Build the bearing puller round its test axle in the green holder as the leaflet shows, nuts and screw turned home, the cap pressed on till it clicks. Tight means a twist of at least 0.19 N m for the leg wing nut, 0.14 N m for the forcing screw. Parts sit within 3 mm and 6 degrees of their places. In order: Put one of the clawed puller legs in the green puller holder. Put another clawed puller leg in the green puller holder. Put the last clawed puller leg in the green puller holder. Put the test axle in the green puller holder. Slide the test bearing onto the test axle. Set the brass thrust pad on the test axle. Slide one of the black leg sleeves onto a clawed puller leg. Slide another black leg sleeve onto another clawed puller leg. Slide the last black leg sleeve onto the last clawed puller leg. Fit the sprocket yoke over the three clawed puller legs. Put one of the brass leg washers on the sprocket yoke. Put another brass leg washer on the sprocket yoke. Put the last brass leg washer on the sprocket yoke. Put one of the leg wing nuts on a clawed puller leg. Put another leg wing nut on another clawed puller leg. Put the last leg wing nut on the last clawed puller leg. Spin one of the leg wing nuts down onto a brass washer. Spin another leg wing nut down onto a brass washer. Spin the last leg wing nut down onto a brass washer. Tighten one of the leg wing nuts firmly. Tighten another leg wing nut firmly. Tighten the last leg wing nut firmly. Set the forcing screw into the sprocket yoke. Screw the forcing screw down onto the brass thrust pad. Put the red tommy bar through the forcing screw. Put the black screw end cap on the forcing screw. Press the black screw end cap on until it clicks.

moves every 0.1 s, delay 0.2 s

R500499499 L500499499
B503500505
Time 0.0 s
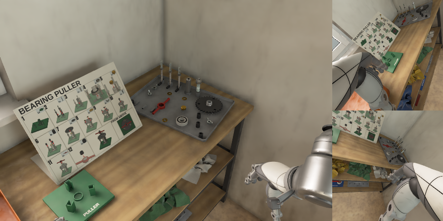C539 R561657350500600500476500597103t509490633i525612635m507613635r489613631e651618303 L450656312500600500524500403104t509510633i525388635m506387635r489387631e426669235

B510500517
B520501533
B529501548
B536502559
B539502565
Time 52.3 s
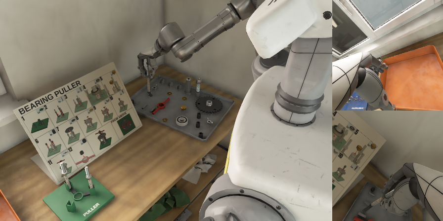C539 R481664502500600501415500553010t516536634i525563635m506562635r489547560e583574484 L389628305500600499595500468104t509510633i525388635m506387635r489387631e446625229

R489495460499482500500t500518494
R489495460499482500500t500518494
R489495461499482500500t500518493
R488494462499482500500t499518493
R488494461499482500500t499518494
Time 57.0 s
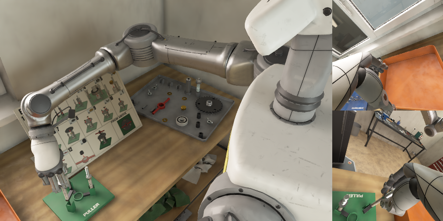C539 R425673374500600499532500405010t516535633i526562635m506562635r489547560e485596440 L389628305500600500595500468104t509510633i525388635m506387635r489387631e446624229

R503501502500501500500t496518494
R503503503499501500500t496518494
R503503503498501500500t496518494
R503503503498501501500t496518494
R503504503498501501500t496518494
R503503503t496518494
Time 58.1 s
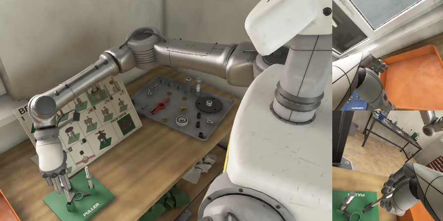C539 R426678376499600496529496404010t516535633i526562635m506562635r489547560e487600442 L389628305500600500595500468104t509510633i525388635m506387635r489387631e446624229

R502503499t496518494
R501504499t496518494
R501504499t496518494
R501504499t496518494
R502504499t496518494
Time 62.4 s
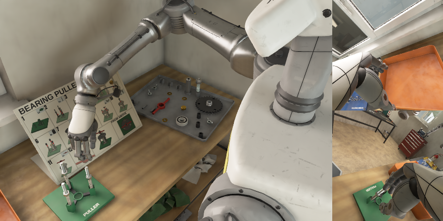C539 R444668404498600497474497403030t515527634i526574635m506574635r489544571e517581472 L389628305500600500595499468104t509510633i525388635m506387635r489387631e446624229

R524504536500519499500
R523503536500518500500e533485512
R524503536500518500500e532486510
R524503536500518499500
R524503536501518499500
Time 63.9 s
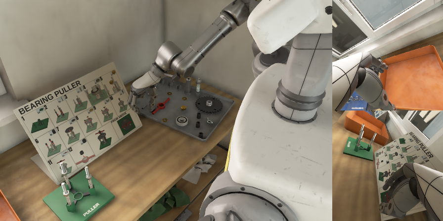C539 R482674465499600498403498477030t515527634i526574635m506574635r489544571e580577485 L389628305500600500595500468104t509510633i525388635m506387635r489387631e446624229

R524503536500518500500
R524503536500518500500
R523503536500519500500
R523503536500519500500
R524503535500519500500
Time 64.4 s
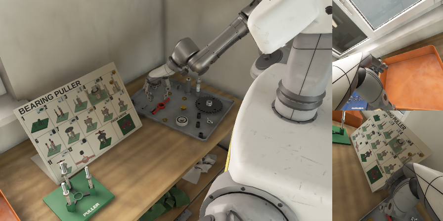C539 R494676486499600497401499513030t515527634i526574635m506574635r489544571e593577482 L389628305500600500595500468104t509510633i525388635m506387635r489387631e446624229

R524503535500518500500
R523503535500518500500
R523503536500519500500
R523503535500519500500
R524503535500518500500
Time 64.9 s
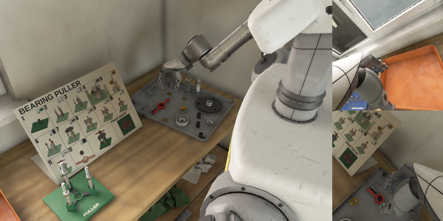C539 R507678506498600496412500547030t515527634i526574635m506574635r489544571e600576480 L389628305500600500595500468104t509510633i525388635m506387635r489387631e446624229

R524502536500518500500
R524502536500519500500
R524503535500519500500
R523503534501518500500
R523502534501518500500
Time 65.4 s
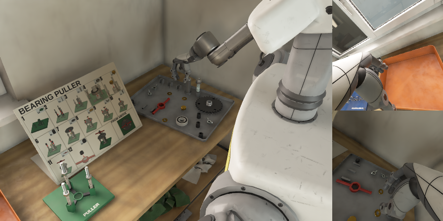C539 R520680526497600496433501575030t515527634i526574635m506574635r489544571e602576479 L389628305500600499595500468104t509510633i525388635m506387635r489387631e446624229

R519501529500516500500e495502502
R515501522500512500500
R508500512501507500500
R504500503
hold
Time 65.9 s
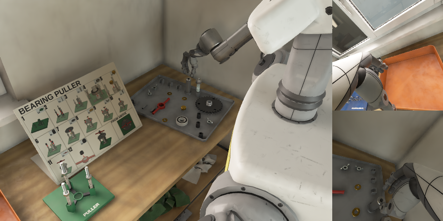C539 R528682541495600497454501589030t515527634i526574635m506574635r489544571e601577480 L389628306500600499595500468104t509510633i525388635m506387635r489387631e446624229

hold
hold
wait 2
R500499497
hold
R500498498
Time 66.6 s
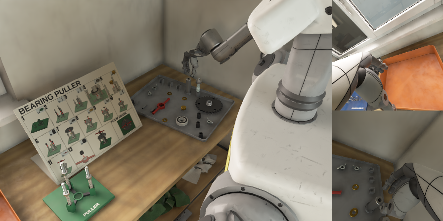C539 R529682541495600497455500589030t515527634i526574635m506574635r489544571e601577480 L389628306500600499595500468104t509510633i525388635m506387635r489387631e446624229

hold
hold
R501505499500506500500t500498500i500502500m500503500
R501511499500511500500t499497500i500504500m500504500
R500514499501511500500
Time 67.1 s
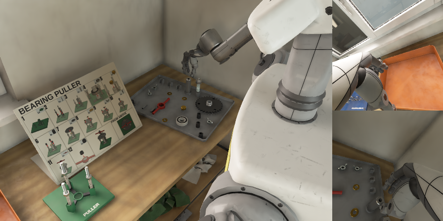C539 R528682540495600497456500590030t515527634i526574635m506574635r489544571e600577480 L389628305500600499595500468104t509510633i525388635m506387635r489387631e446624229

R500514500501510500500
R501515499500506500500
R501514499
R500510498
R500506499
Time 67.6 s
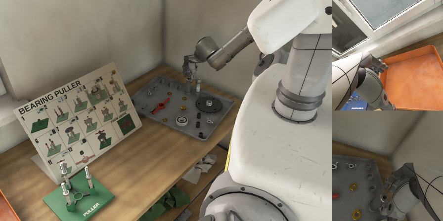C539 R528690541495600498471500596037t514524634i526578635m506578636r489544571e598584482 L389628306500600499595500468104t509510633i525388635m506387635r489387631e446624229

R501503499
hold
hold
hold
Rt501503500i500497500m500496500
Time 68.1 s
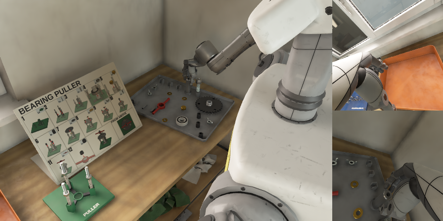C539 R528693540495600498471500596037t514524634i526578635m506578636r489544571e597586482 L389628305500600499595500468104t509510633i525388635m506387635r489387631e446624229

Rt501505500i500495500m500495500
Ri500495500m500495500
Rt500503501i500495500m500495500
Rt500503501i500495500m500495500
Rt501503500i500495500m500495500
Rt501505500i500495500m500495500
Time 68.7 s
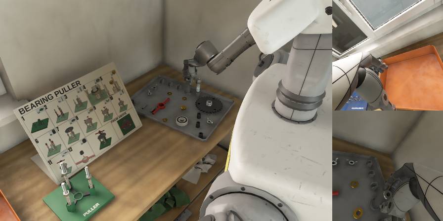C539 R528693540495600498471500596024t515530635i526570635m506570636r489544571e597586482 L389628305500600499595500468104t509510633i525388635m506387635r489387631e446624229

Rt501506500i500495500m500495500
Rt500501500i500499500m500499500
Rt501509497i499496498m500496497r500500499
Rt502518494i498492497m500492496r500500497
Rt502523492i498489496m500489495
Rt502522492r500500497
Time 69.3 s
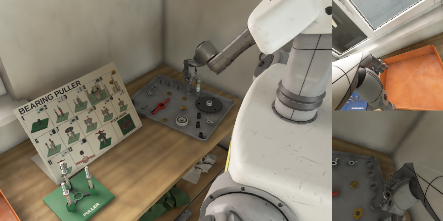C539 R528693540495600498471500596017t516533634i526567635m506566635r489544571e597586482 L389628305500600499595500468104t509510633i525388635m506387635r489387631e446624229

Rt502522492i498488496r500500497
Rt502522492r500500497
Rt502521492m499489495r500500497
Rt502521492r500501497
R500495499t502521492r500501497
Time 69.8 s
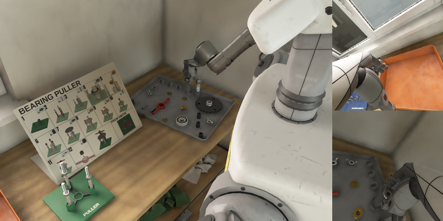C539 R528693541495600498471500596015t516534634i526567635m507566635r489544566e597586482 L389628306500600499595500468104t509510633i525388635m506387635r489387631e446624229

R501489499t502521493r500501497
R498480496t501521493m500490496
R494471491t501521493r500501498
R486470481500501500500t501521493
R475477468t501521493r500502499
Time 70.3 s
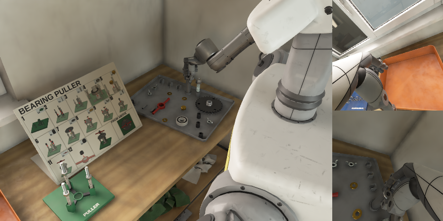C539 R527688540495600498471500596015t516534634i526567635m506565635r489545561e599581481 L389628306500600499595500468104t509510633i525388635m506387635r489387631e446624229

R467486460t501521493
R464492458500501499500t501521493
R463495457t501521493
R464495457500501500500t501521493
R465494457t501521493
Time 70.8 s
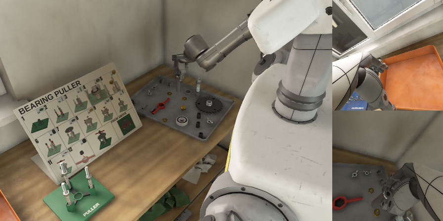C539 R512680521495600499473500596015t516534634i526567635m506565635r489547560e595582483 L389628305500600499595500468104t509510633i525388635m506387635r489387631e446624229

R465494457t501521493
R464495457500501500500t501521493e470519507
R465495457t501521493e465518506
R465494456499501500500t501521493
R467494455t501521493
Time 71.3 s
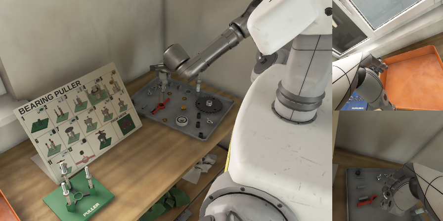C539 R492678498495600499475499597015t516534634i526567635m506565635r489547560e581592486 L389628306500600499595500468104t509510633i525388635m506387635r489387631e446625230

R468496454t501521493
R469494455500501500500t500521493
R469494454t500521493e453518496
R470495454t500521493e452517493
R471495453500501500500t500521493e450518489
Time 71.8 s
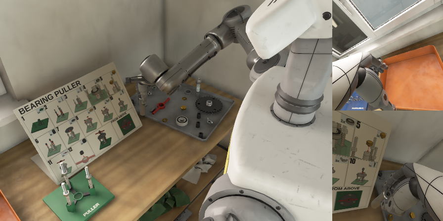C539 R474675474495600499476500597015t516534634i526567635m506565635r489547560e558603486 L389628305500600499595500468104t509510633i525388635m506387635r489387631e446625230

R473495452t500521493e450517486
R473495452t500521493e450515483
R474495452500501500500t500521493e449514479
R475494451t500521493e449506477
R476494450t500521493e449496475
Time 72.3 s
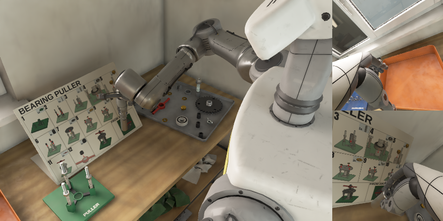C539 R458673448495600499478500597015t516534634i526567635m506565635r489547560e532612478 L389628305500600499595500468104t509510633i525388635m506387635r489387631e446625229

R476494450499501500500t500521493e447483472
R478495451t500521493e448476469
R478494451500501500500t500521493e450477464
R478494451t500521493e454482461
R478494451t500521493e458484458
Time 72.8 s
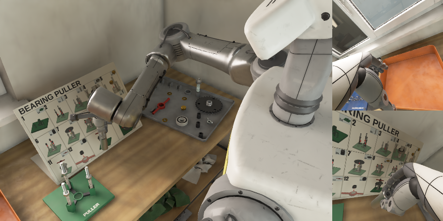C539 R444672420495600499480500598015t516534634i526567635m506565635r489547560e503604461 L389628305500600499595500468104t509510633i525388635m506387635r489387631e446625229

R478495451499501500500t500521493e461485455
R479499453t499521493m500491496e468495457
R481508456t499521493e473508457
R486517468t499521492
R494526485500500501500t499521492
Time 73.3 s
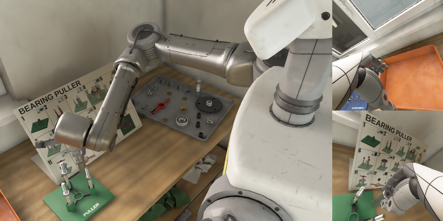C539 R431671393496600499481500598015t516534634i526567635m506565635r489547560e484600438 L389628305500600500595500468104t509510633i525388635m506387635r489387631e446625230

R500528497t499521493
R503522502t499521493i498487496
R503512502t499521493
R502505501t499521493
Rt499521493
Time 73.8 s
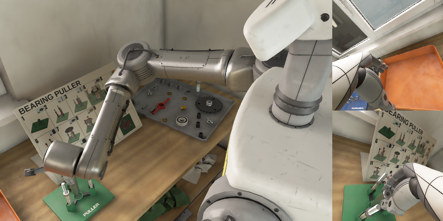C539 R428684387495600499482500598015t516534634i526567635m506565635r489547560e482608432 L389628305500600500595500468104t509510633i525388635m506387635r489387631e446625230

Rt499521493
Rt499521493
Rt499522493
Rt499522493
R503498502t499521493
Rt499521492
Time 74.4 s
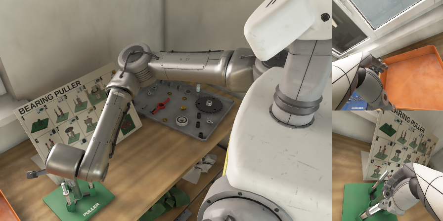C539 R428685387495600499481500598015t516534634i526566635m506565635r489547560e483609432 L389628305500600500595500468104t509510633i525388635m506387635r489387631e446625230

Rt499521492
Rt499521492
Rt499521493
Rt499521493
R501499500t499521493
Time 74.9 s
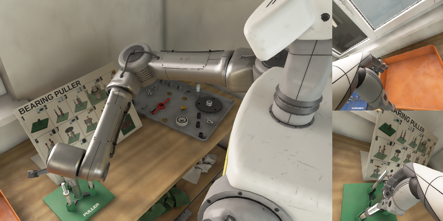C539 R429685387495600499481500598015t516534634i526566636m506565635r489547560e483609433 L389628305500600500595500468104t509510633i525388635m506387635r489387631e446625230

R501501500501500500500t499521493
R501502500t499521493
R501502499501500500500t499521493m500492497
R501502499t499521493
R502503499501500500500t498521493
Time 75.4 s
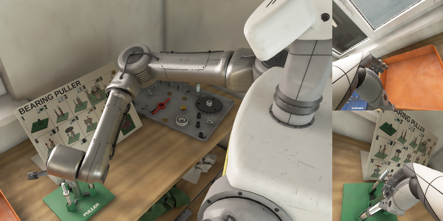C539 R428687387495600501481499598015t516534634i526566635m506565635r489547560e482610431 L389628305500600500595500468104t509510633i525388635m506387635r489387631e446625230

R502503500t498521492
R502503501t498521492
R501503501t498521492
R501503500t498521493
R502503500t498521493
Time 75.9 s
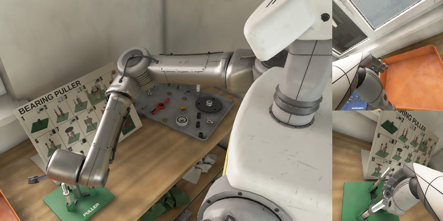C539 R428689387495600502481498598015t516534634i526566636m506565635r489547560e482611430 L389628305500600500595500468104t509510633i525388635m506387635r489387631e446625230

R502502500t498521493e498501496
R501501500t498521493e499499498
Rt498521493e499500498
Rt498521493
Rt498521493
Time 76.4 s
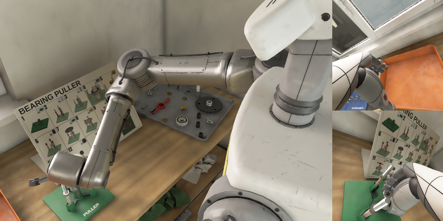C539 R428691387495600502481498598015t516534634i526566636m506565635r489547560e482612430 L389628305500600500595500468104t509510633i525388635m506387635r489387631e446625230

Rt498518494i498489496m500493497
Rt499508498i499495499m500497499
Rt500499500i500501500m500501500
hold
Ri500501500m500501500
Rt500499500i500501500m500501500
R502498501t500498500i500502500m500502500
R502490501t499494500i499506500m500507500r500499502
R501478500t499495500m500508500r500497506
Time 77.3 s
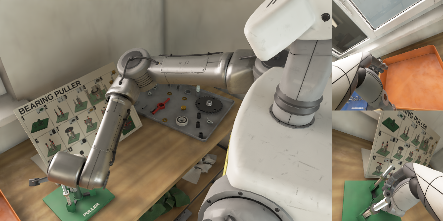C539 R428691387495600501481498598020t515531634i526569636m506567636r489547560e482612430 L389628305500600500595500468104t509510633i525388635m506387635r489387631e446625230

R501466500t500498500i500503500m500505500r500497507
R502457502r500498507e497466505
R510460510r500499505e501457512
R521469522e510466524
R530484532500499499500i499500500r500500502e519482534
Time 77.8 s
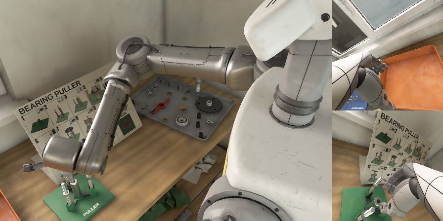C539 R430673388495600501481498598030t515528634i526574636m506574636r489543569e482598434 L389628305500600500595500468104t509510633i525388635m506387635r489387631e446625230

R535499537e522495535
R536508539e527500537
R536512538500499498500e527504534
R535511537e531502534
R535511538e532502532
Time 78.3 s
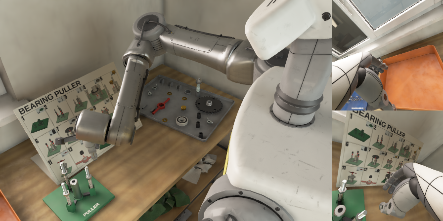C539 R447672407496600501479498598030t515528634i525574636m506574636r489543571e495593454 L389628305500600500595500468104t509510633i525388635m506387635r489387631e446625230

R535511537500499499500e533501530
R536512537e536502529
R535510538e541505529 Le499498502
R536511538500499499500e544507527
R536512537e545505524
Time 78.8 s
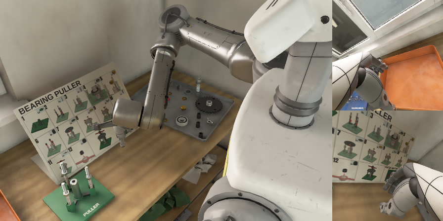C539 R466679428497600501478499598030t515528634i525574636m506574636r489543571e516594472 L389628305500600500595500468104t509510633i525388635m506387635r489387631e446625229

R535512537e545501521
R535511537500499500500e545496518
R535511537500499499500
R535510537
R536511537500499500500
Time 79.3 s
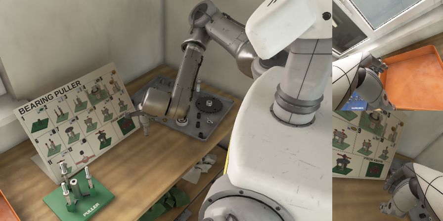C539 R485685449498600501476499597030t515528634i525574636m506574636r489543571e542594483 L389628305500600500595500468104t509510633i525388635m506387635r489387631e446625229

R536511537500499500500e548492507
R535511537e544490504
R534511537500499500500e541489501
R534511536
R533510534500500500500
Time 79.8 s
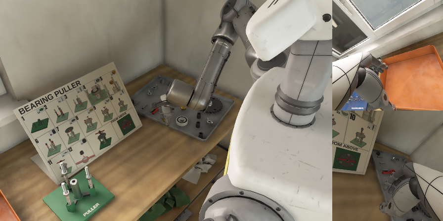C539 R504692470499600500474499597030t515528634i525574636m506574636r489543571e568589487 L389628305500600500595500468104t509510633i525388635m506387635r489387631e446625229

R530509531500499499500
R524507525
R517505518
R510503509
R504501502
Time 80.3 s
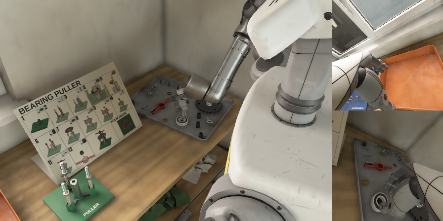C539 R518697485500600500473500596030t515528634i525574636m506574636r489543571e584585485 L389628305500600500595500468104t509510633i525388635m506387635r489387631e446625230

hold
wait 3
R500499499
R499499498
hold
hold
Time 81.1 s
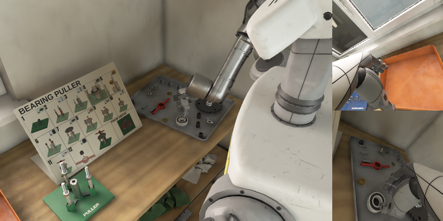C539 R519697486500600500473500596030t515528634i525574636m506574636r489543571e584585485 L389628305500600499595500468104t509510633i525388635m506387635r489387631e446625230

R501504499t500499500
R501508498t499496500i500504500m500504500
R500510498t499492500i500507500m500507500e490506502
R501510499t498490500i500510500m500510500
R500510499t498489500i500511500m500511500
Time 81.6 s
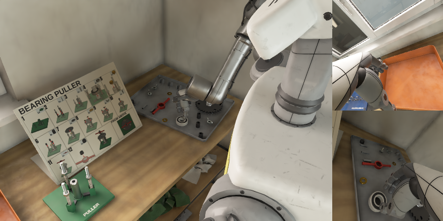C539 R519700485500600500473500596034t514525634i525576636m506576636r489543571e582587486 L389628305500600499595500468104t509510633i525388635m506387635r489387631e446625230

R501510499499500501500t498489500i500511500m500511500
R501509500t499493500
R501509500500500500500
R501509499
R501507499
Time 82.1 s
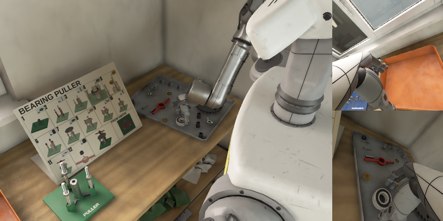C539 R518706485499600499473500596064t512511634i525591636m506591636r489543571e579591486 L389628305500600499595500468104t509510633i525388635m506387635r489387631e446625230

R501504499
hold
R501500499
hold
Rt501503500m500498500
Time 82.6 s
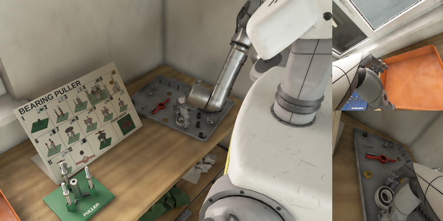C539 R519708485500600500473500596065t512511634i525592636m506592635r489543571e579593486 L389628305500600499595500468104t509510633i525388635m506387635r489387631e446625230

Rt501506500i500497500m500495500
Rt501506500
Ri500497500m500495500
Rt501504500i500496500m500495500
Rm500495500
Rt501503500i500496500m500495500
Rt501503500i500496500m500495500
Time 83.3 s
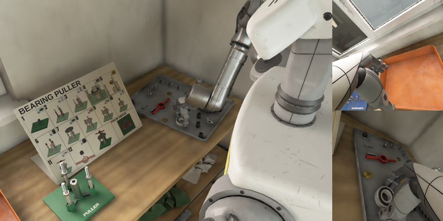C539 R519708485500600500473500596053t513518634i525589636m506585635r489543571e579593486 L389628305500600500595500468104t509510633i525388635m506387635r489387631e446625230

Rt500499500i500495500m501500500
Ri500495500
Ri500495500
Ri500494500
Ri500494500
Ri500493499
Rt500507499i500496499m499497499
